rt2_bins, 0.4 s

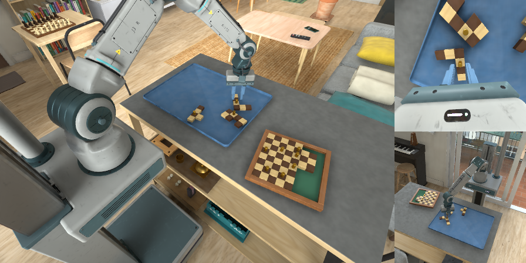R 622 -108 55, 0 0 -100, -62 79 0, 25. Base. Camera -40 -448 637, 50 44 -74, 64 -77 -3

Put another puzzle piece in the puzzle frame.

0 128 127 115 128 128 128 196 128 128 128
